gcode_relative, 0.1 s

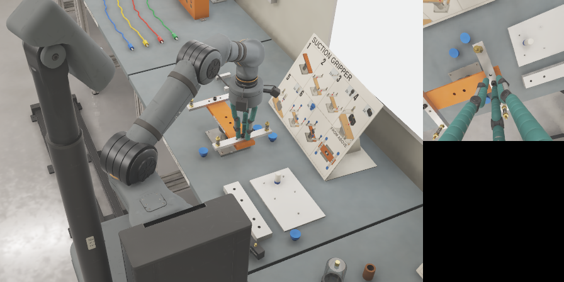R 442 -409 119, 0 0 -100, -93 -36 0, 22. Base. Camera -695 229 1273, 67 -31 -67, -42 -91 0

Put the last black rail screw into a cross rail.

G91 G1 X-0.1 Y-0.2 Z2.2 A-0.1 B0.1 C6.1 S22.0
